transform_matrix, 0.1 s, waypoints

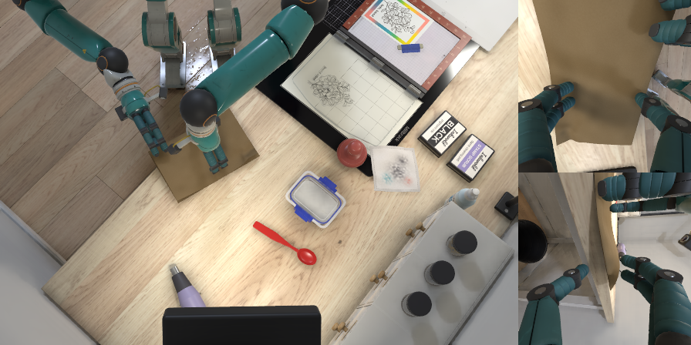R 608 -74 752, 90 42 -16, 15 7 99, 45, tips 0 -31 146, 12 31 147, -12 31 146. L 615 30 767, 0 0 -100, -87 -49 0, 85, tips 0 52 145, 12 -50 147, -12 -50 147. Camera 1041 71 1995, -28 6 -96, 8 100 4
right matrix: -0.421 0.145 0.896 0.608 0.907 0.065 0.416 -0.074 0.002 0.987 -0.159 0.752; gripper: 0.045; thumb: 0.000 -0.031 0.146; index: 0.012 0.031 0.147; middle: -0.012 0.031 0.146
left matrix: 0.491 -0.871 -0.003 0.615 -0.871 -0.491 -0.001 0.030 -0.001 0.003 -1.000 0.767; gripper: 0.085; thumb: 0.000 0.052 0.145; index: 0.012 -0.050 0.147; middle: -0.012 -0.050 0.147

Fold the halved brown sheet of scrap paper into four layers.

right matrix: -0.421 0.146 0.895 0.609 0.907 0.065 0.415 -0.075 0.002 0.987 -0.160 0.752; gripper: 0.032; thumb: 0.000 -0.024 0.146; index: 0.012 0.026 0.147; middle: -0.012 0.026 0.146
left matrix: 0.498 -0.867 -0.021 0.613 -0.867 -0.498 -0.010 0.030 -0.002 0.024 -1.000 0.761; thumb: 0.000 0.051 0.145; index: 0.012 -0.048 0.147; middle: -0.012 -0.052 0.147
